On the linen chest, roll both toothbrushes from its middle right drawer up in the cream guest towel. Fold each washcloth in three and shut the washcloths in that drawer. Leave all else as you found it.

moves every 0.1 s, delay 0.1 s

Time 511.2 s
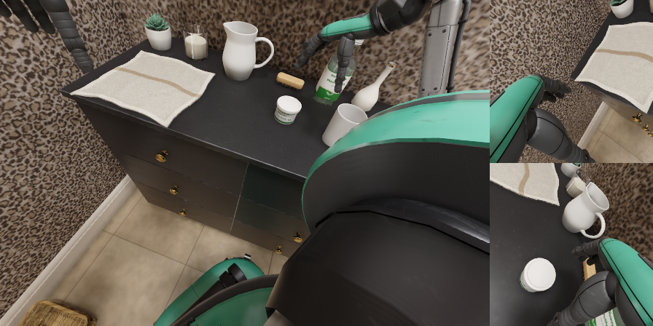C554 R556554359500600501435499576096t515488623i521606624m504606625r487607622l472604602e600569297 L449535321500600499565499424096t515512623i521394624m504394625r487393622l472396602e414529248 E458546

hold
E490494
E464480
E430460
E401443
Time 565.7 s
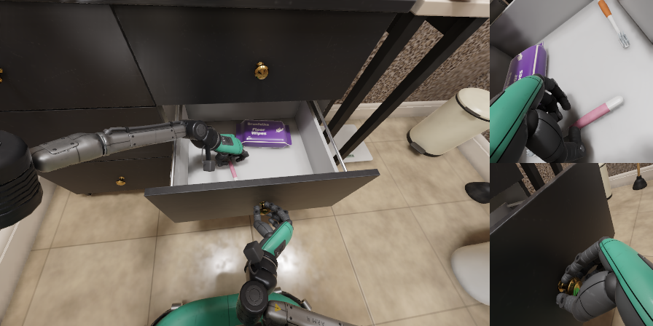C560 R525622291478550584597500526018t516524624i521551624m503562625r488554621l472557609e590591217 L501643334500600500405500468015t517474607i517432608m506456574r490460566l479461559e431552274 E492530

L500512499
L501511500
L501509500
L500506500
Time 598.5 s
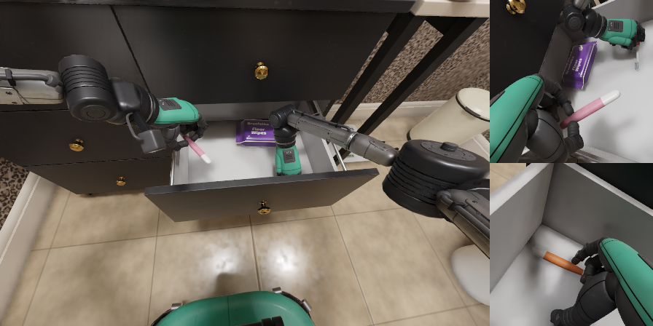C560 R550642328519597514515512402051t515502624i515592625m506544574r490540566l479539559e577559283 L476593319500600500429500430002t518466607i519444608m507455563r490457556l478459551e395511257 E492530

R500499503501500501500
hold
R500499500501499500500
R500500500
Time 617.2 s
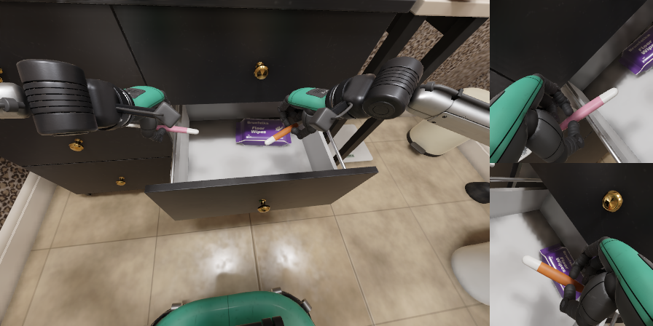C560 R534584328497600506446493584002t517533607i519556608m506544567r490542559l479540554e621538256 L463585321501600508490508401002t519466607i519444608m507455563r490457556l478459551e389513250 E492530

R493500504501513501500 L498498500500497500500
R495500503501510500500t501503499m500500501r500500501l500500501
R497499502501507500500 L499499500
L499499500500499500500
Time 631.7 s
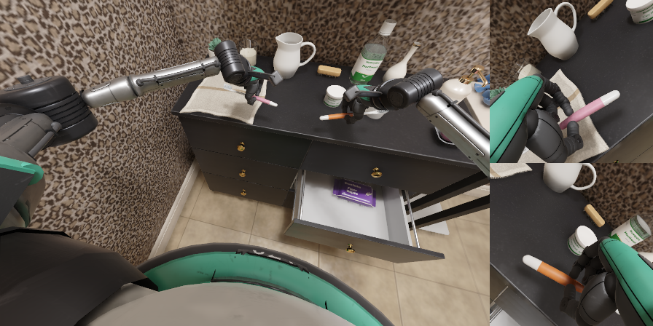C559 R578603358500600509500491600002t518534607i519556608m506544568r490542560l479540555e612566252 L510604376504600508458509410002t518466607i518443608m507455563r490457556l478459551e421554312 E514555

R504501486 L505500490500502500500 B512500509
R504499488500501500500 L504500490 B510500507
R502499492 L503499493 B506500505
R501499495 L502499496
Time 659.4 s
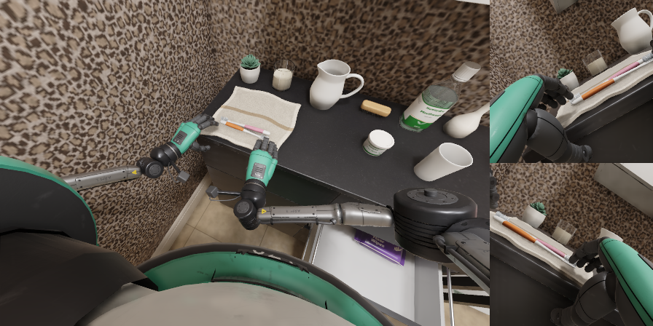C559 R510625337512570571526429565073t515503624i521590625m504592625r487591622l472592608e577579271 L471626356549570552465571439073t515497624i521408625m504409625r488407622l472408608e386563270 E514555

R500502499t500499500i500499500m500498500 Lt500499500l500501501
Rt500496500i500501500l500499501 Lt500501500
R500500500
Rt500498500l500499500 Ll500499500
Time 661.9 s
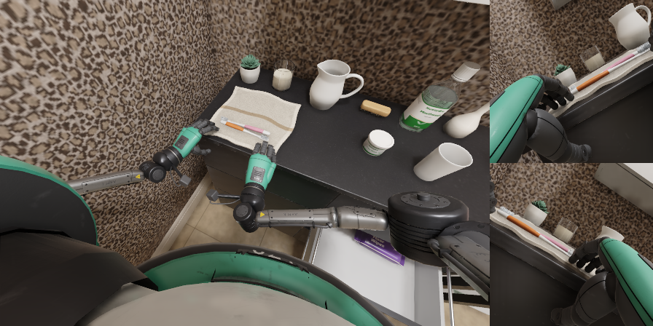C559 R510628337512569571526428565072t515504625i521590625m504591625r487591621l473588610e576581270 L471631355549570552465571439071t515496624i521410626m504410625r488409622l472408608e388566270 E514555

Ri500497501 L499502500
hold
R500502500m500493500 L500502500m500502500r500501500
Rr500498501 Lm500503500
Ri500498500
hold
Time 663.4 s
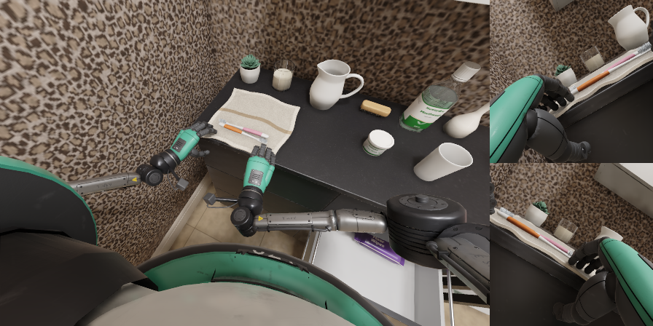C559 R508627333512569571526429565063t515510625i521587625m504589625r487588622l472587609e575583269 L470630352548570553465571439065t515492624i521413626m504412625r488412622l473412609e387564269 E514555

R497500493m500495500e500506492 L497499493t500499500i501500500m500501500r500505500l500503500
R497500494t500503500i500496500m500495500r500495500l500497500e500505493 L497499493t500491500i500504500m500503500r500505500l500503500
R497500494i500496500m500495500 L497500494t500499500i500502500r500502500l500501500
R498500495t500502500m500495500r500496500 L498500496t500498500i500505500m500505500r500503500l500501500
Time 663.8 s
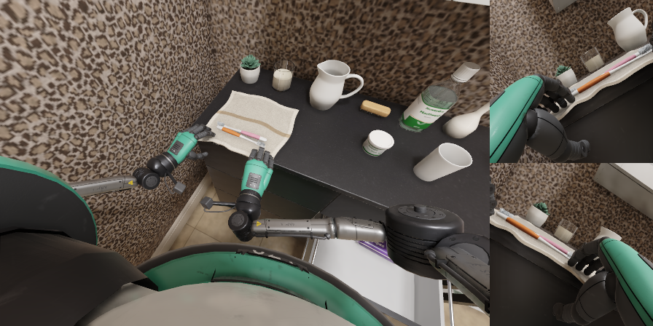C559 R507627331512570571526429565059t515511625i521584625m504586626r487585622l472585609e575585266 L468630349548570553465571439059t515488624i521415626m504414625r488416622l473417609e385562268 E514555

R498500496t500500499i500499500m500499500r500496500l500498500e500504495 L498500497t500499500i500501500m500501500r500505500l500502500
Rt500506499i500497500m500498499r500495500l500497500e501504494 L499500498t500492500i500503500m500502500
Rt500501500i500498500m500497500r500498500l501500500 Lt500501500i500500499m500501500r500502500l500500499
R500501499t500503500m500498500r500495500l500498500 Lt500496500i500504500m500503500r500505500l500502500
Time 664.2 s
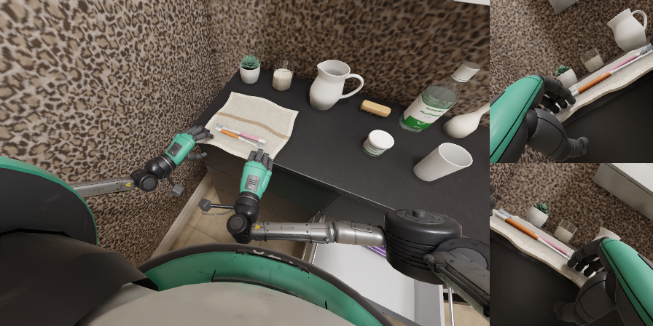C559 R506626329512570571526429565055t515514624i521582625m504585625r487583622l472582609e575587264 L468629348548570553465571439053t515484624i521418626m504416625r488418622l473419609e384561268 E514555

Rt500498500m500496500r500498499l500502500 Lt500504500i500502500m500504500r500501500l500498500
Rt500498500i500498500 Lm500505500
Rm500495500l500502500 Lr499502500l500498500
R500501500t500502501i500497500m500496500r500497500l500498500 Lt500499500i500503500l500502500
R500500501500500500500t500502500i500496500m500494500r500496500l500497500 L501500500501500500500i500501500m500501500r500506500l500505500
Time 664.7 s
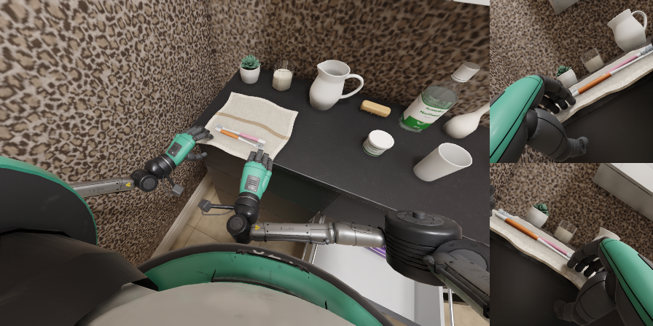C559 R506626329512569571526429565053t515514624i521581626m504583626r487582621l472583609e575587264 L468629348548570553465571439052t515486624i521419625m504417626r488418622l473417609e384561268 E514555

R501500502501500500500i500499500m500499500r500495500l500496500 L501499501501500499500t500492499i500504499m500503499
R501499502502500500500t501512498i500494499m500496499r500494500l500496500 L501499502501500499500t500497500i500504500m500505500r500504500
R501499502502500499500t500503500i500496500m500495500r500496500 L501498502502500499500t500496500i500505500m500505500r500506500l500504500
R501498502502500499500t500503500i500495500m500495500r500495500l500496500 L501498502502500498500t500498500i500504500m500505500l500504500
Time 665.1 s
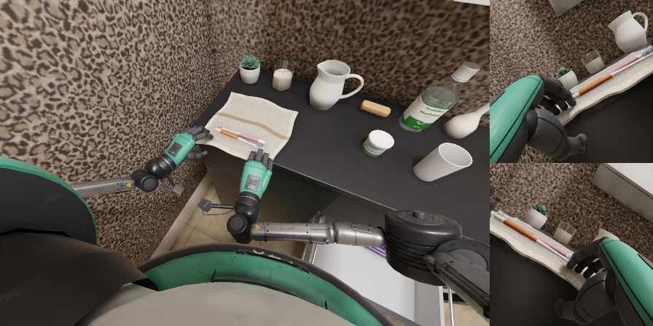C559 R506626330512568572526428564047t515518624i521578625m504581625r487579622l472578609e575587264 L468629348549569554465572440044t515480624i521422625m504420625r488422622l473422609e385561268 E514555

R501498502502500499500t499501501i500496500m500494500r500495500l500495500 L501498502502500498500t500497500i500505500m500505500r500506499l500505500
R501498503502500499500i500495500m500494500r500495500 L501498502502500499500t500497500i500504500m500505500r500506499l500504500
R501498502502500499500t500503500i500495500m500493500r500495500l500495500e500502497 L501497502502500499500t500497500i500504500m500505500r500506500l500505500
R501498502502500499500t500504500i500495500r500495500l500495500e501503496 L501497502502500499500t500496500i500504500m500505500r500505500l500504500
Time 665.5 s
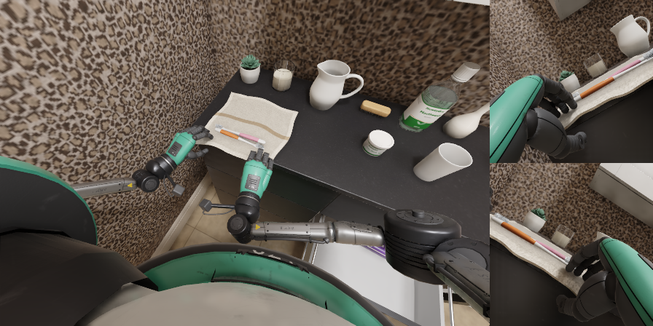C559 R507625331514566574525425562036t515522624i521572625m504575626r487573622l472573609e575586265 L468628349550566556467575442036t515478624i521428625m504426625r487427622l472427609e385562268 E514555

R501498502502500500500t500504500i500495500m500494500r500495500l500495500 L501497502502500499500i500504500m500505500r500505500l500505500
R501497502502500500500t500504500i500495500m500494499r500495500l500495500 L501497502502500499500t499496500i500504500m500505500r500506500l500504500
R501497502502500499500t500504500i500495500m500494500r500495500l500495500 L501497502502500498500t499496500i500504500m500505500r500506500l500505500
R500497502502500499500t500504500i500495500m500494500r500495500l500495500 L501497501502500498500t500496500i500504500m500505500r500506500l500504500
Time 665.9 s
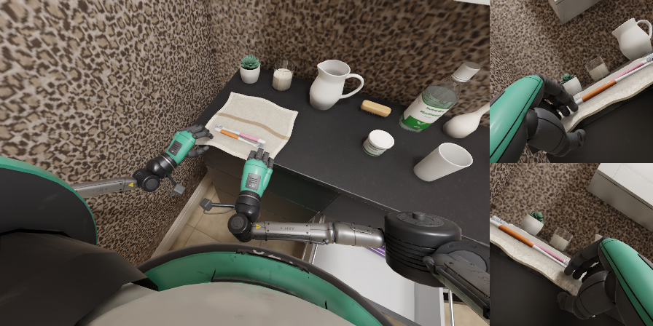C559 R507624331514563576524423559026t515526624i521566625m504568626r487568622l472567609e575587264 L469627350551563558468577444027t515474624i521433625m504432625r487434622l472433609e386563268 E514555

R500497502503500499500t500504500i500495500m500495500r500494500l501495500 L501497501502500499500t500496500i500504500m500505500r500506500l500505500
R500497501t500504500i500495500m500494500r500494500 L501497502502500499500t500496500i500504500m500505500r500505500l500504500
R501497501502500499500t500505500i500495500m500494500r500494500l500495500e501502497 L501497502502500499500t500496500i500504500m500505500r500506499l500505500
R501497502502500499500t500505500i500494500m500494500r500494500l500495500e501502496 L501497502502500499500t500496500i500505500m500505500r500506499l500506500
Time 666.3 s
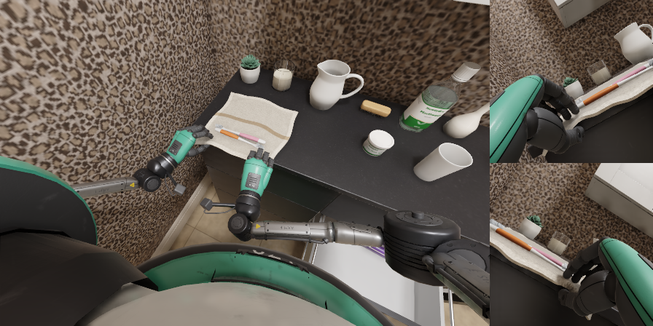C559 R507623332515561578523421557015t515531624i521560626m504562626r487561622l473561609e575587264 L469625351553561559469579447017t515469624i521438625m504438625r487440622l472439609e386563268 E514555

R501497502503500499500t500505500i500494500m500494499r500494500l500495500 L501497501502500499500t500496500i500505500m500506500r500506500l500506500
Rt500505500i500494500m500493499r500494500l500494500 L501498501502500499500t500495500i500505500m500506500r500505500l501506500
Rt500505500i500493500m500494500r500494500l500494500 Lt500495500i500505500m500506500r500505500l501506500
Rt500506500i500493499m500494500r500494499l500494500 Lt500495500i500505500m500506500r500506500l501505500
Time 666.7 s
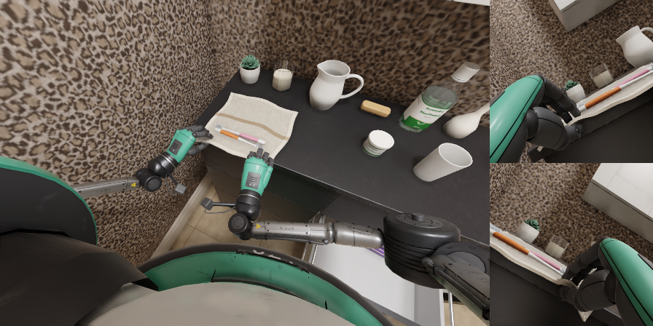C559 R508621333516558580522419554004t515536625i521554626m504555626r487554622l472555609e575588263 L470624351553558561470581449005t515464624i521443625m504445626r487447622l472446609e387564268 E514555

Rt500508499i500493498m500493499r501494499 Lt500495500i500506500m500506500
Rt501514496i499491497m501495498 Lt500494500i500507499m500506499
Rt502526490i498485494m501492496 Lt500492499i500507498
Rt504536483i498479491m502489494 Lt501488496i499507497m501506497
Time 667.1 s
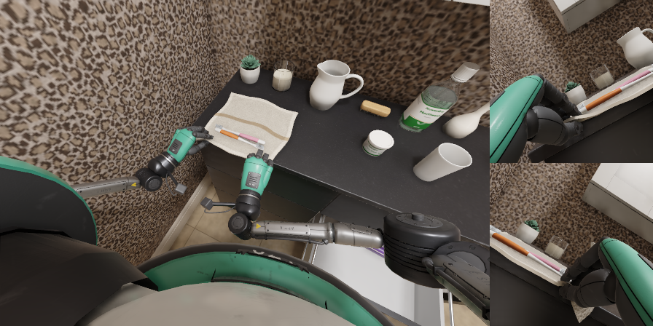C559 R507621333516558580522419554001t515536626i521552626m503552627r487549622l472549610e574588263 L470624352554558562471581450000t515463626i521447626m503449627r487450623l473451609e387564268 E514555

Rt504537482i498478490 Lt502476491i498513495m501509496
Rm501489494 Lt504466484i498519492m502512494
Lt505464483i498521491m502513493
hold
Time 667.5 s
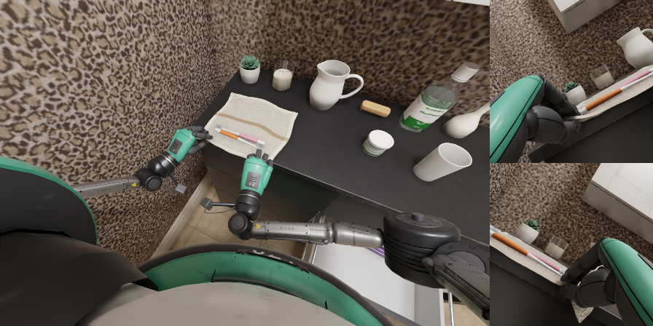C559 R507621333516558580522419554000t516537626i522551626m505552627r488548622l472549609e574588263 L470624352554558562471581450000t514461625i520448626m503449627r487451623l473451609e387564268 E514555

Rt503536483 Lt505465483
hold
R501501500498500501500m501489494 L500501500498500501500
R501500500497500502500 L500500500496500502500
R501498501494500502500 L499498501494500503500
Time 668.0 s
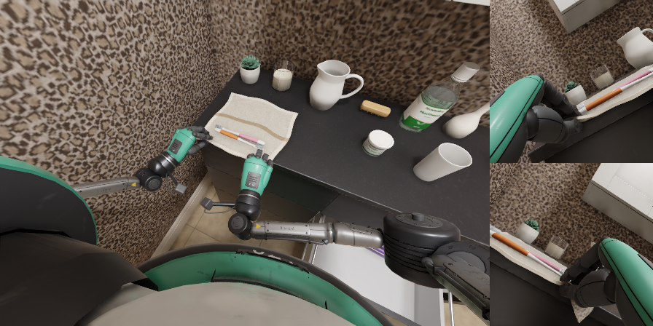C559 R507621333516558580522419555000t516538626i522551626m504551627r488548622l472549609e575587263 L470624352553558561470581449000t515461626i521449626m505449627r487451623l473451609e386564268 E514555

R501495501492500503500 L499496501492500504500
R502493502490501504500 L500493502491499505500
R502492502488501505500 L500492503489499506500
R502492502487501505500 L501492503488499507500
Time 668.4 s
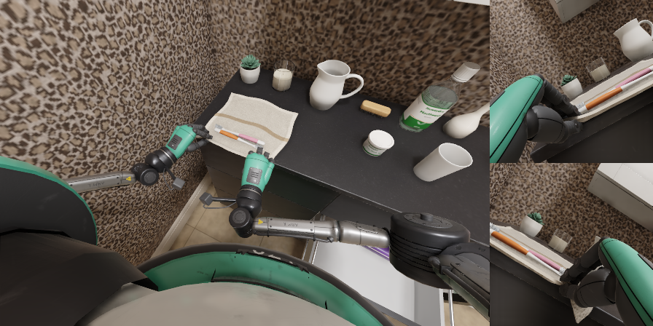C559 R508620333513567573526427563000t516537626i523551626m505551626r488547622l472549609e577587263 L469623352550567555466573441000t515461626i521449626m505449627r487452622l473451609e384559269 E514555

R501492502487501506500 L501492503488499507500
R501493503487501506500e505496504 L501492503488499507500
R502493504487501505500 L502492504487499507500
R503493505487502505500 L502493505487499507500
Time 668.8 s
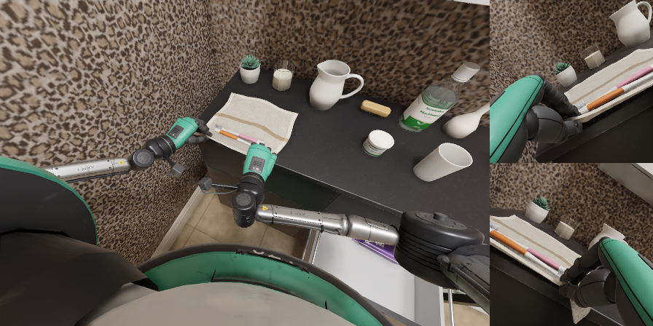C559 R508617333507580559532442575000t516537626i523551626m505551626r488547622l472549609e580585263 L470620353542580543461558429000t515461626i521449626m505449627r487453622l473451609e382553270 E514555

R503493506487502506500 L502494505488498507500
R502495505488502505500 L502495505489498507500
R502495505490501504500 L502496504489499506500
R502496504492501504500 L501497503491499505500
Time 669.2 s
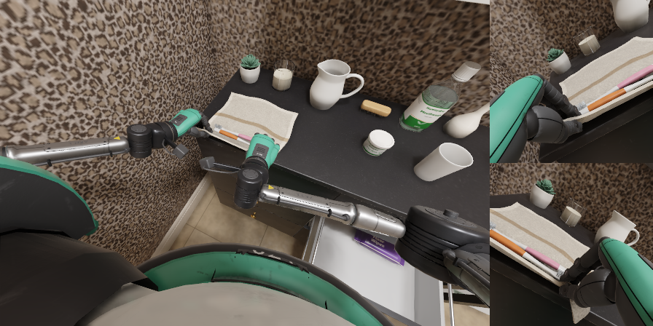C559 R509615335502590543537459583000t516537626i523551626m505551626r488547622l472549609e580584264 L471618354533590529457542420000t515461626i521449626m505449627r487453622l473451609e383547276 E514555

R502497504494501503500 L501498502493500503500
R501499502496500501500 L501499501496500502500
R501499501498500500500 L500499501
hold
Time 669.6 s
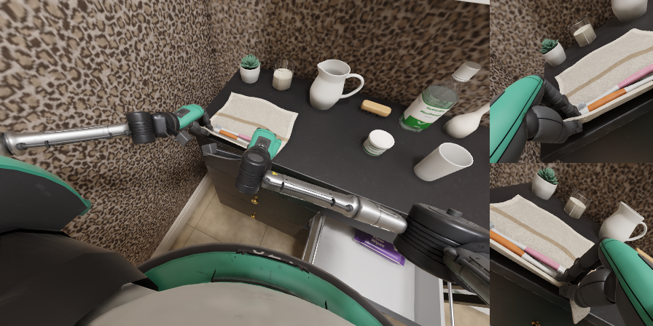C559 R509614336499594535539469587000t516537626i523551626m505551626r488547622l472549609e580584265 L471617355529594520456531416000t515461626i521449626m505449627r487453622l473451609e383546279 E514555

hold
R500500499
hold
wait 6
R501499501498500501500 L500499501498500501500
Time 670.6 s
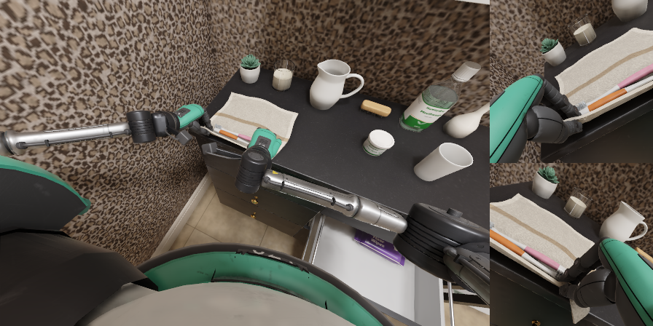C559 R509614336499594534539469587000t516537626i523551626m505551626r488547622l472549609e580584265 L471617355528594520456531416000t515461626i521449626m505449627r487453622l473451609e383546279 E514555

R501498502496500503500 L501498502496500501500
R502497503494501504500 L501497503493499502500
R503496504492501506500e502496503 L501497505490499503500
R503496506490501507500 L502496506488499504500
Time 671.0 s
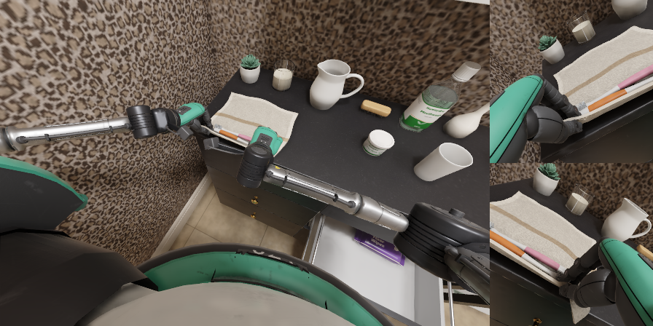C559 R510613337496595530541475588000t516537626i523551626m505551626r488547622l472549609e581584265 L471616356527595515456526414000t515461626i521449626m505449627r487453622l473451609e384545280 E514555

R504495507489501508500 L503495507487499504500
R504496508489501508500 L503496508486500504500
R505496508489501508500 L504497508486500504500
R505498508488501508500 L504498509486499504500
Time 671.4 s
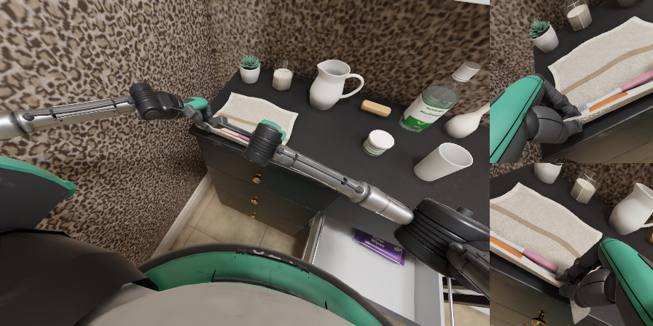C559 R511612339485598515543493590000t516537626i523551626m505551626r488547622l472549609e581582266 L472615358521598498456507411000t515461626i521449626m505449627r487453622l473451609e387546286 E514555

R505499509488501508500 L504498509487499505500
R506499510488500507500 L504499510487500506500
R506499511487500506500 L505499511487500506500e520502523
R506500512487500506500 L506500512487500506500e522503523
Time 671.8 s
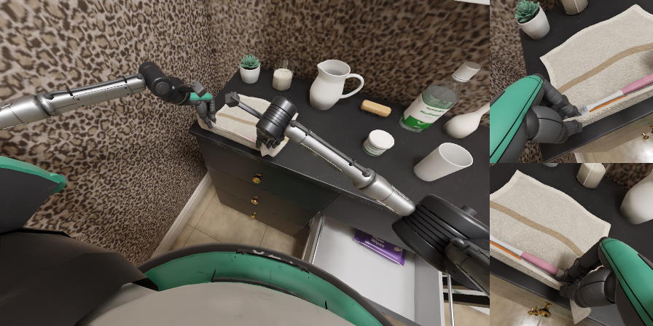C559 R512612342474597499544513589000t516537626i523550626m505551626r488547622l472549609e580581268 L474615361514597479456487411000t515461626i521449626m505450627r487453622l473451609e394549293 E514555

R506500512487501506500 L506500512488500506500
R507500512488501506500 L506501511487500506500
R507499512488500506500 L505500512487499507500
R507501512487500506500 L505501512487500507500
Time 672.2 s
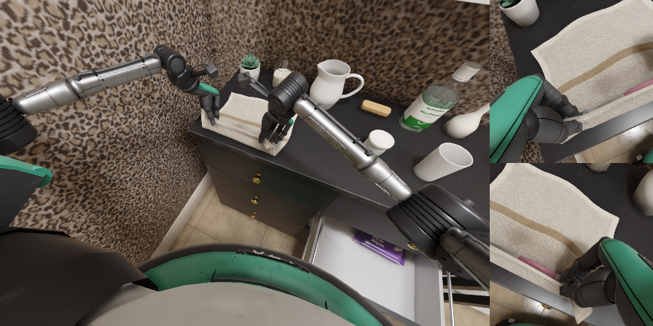C559 R514611346466592481542533585000t516537626i523550626m505551626r488547622l472549609e578579272 L476615365506592461458467415000t515461626i521450626m505450627r487453622l473451609e403550303 E514555

R507502512487501506500 L506502512488500507500
R507503512488501506500 L506503511488500506500
R506504511488500506500 L505503511488500506500
R506504510489500506500 L504504510489500506500
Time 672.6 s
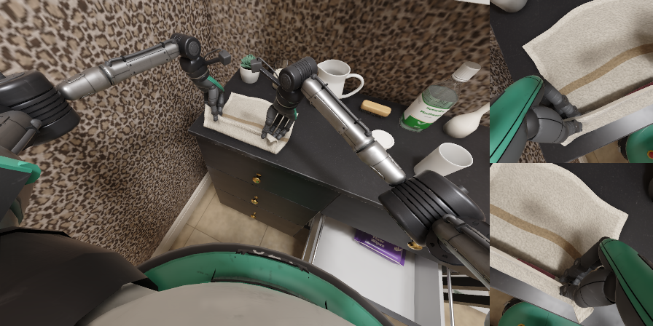C559 R516612350458583464538552577000t516537626i522550626m505551626r488547622l472549609e573575277 L478615369498583445462448423000t515461626i521450626m505450627r487453622l473451609e417551311 E514555

R505503508490501505500 L504504508490500505500
R504503506493501503500i496481491 L503504506493500504500
R503502504495500502500 L502502504495500503500
R502501502 L501501502
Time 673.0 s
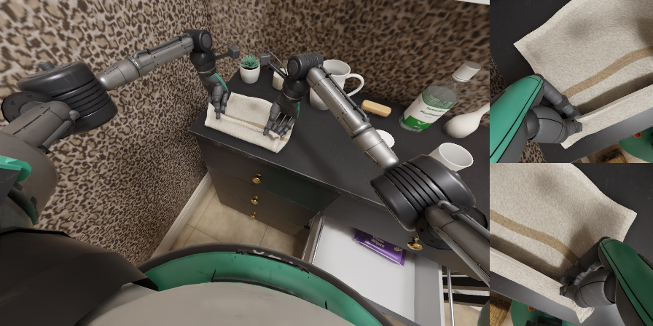C559 R518613353452574453533565568000t516537626i522550626m505551626r488547622l472549609e569571281 L479617372493574433466435432000t515461626i521450626m505450627r487453622l473451609e431551316 E514555

hold
hold
hold
hold
